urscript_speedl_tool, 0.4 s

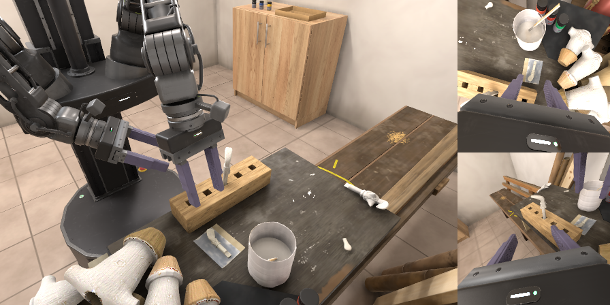R -166 419 537, 86 49 13, 15 0 -99, 80. L -49 395 387, 18 97 -19, -73 0 -68, 50. Camera 1249, -1 61 79, 100 1 0

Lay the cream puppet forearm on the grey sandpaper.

halt
